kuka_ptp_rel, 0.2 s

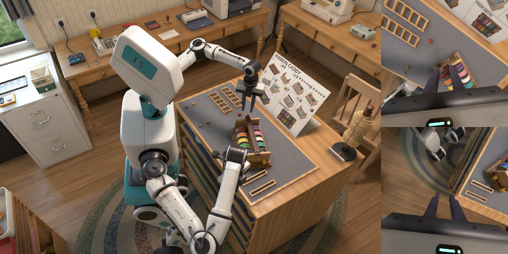R joints 80 63 -57 127 -78 112 117, 339 -272 193, 0 0 -100, 79 61 0, 32. L joints 109 35 -102 85 105 -90 111, 518 194 183, 1 0 -100, 89 -45 1, 31. Torso joints 345. Base. Camera 174 -797 1212, 3 66 -75, 99 -11 -6

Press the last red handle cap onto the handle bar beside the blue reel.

R: PTP_REL {A1 -0.17, A2 0.44, A3 0.10, A4 0.08, A5 0.00, A6 -0.19, A7 -0.37}
L: PTP_REL {A1 -1.45, A2 4.52, A3 -2.28, A4 1.06, A5 -1.66, A6 2.07, A7 -11.78}
L: GRIP(33.8)
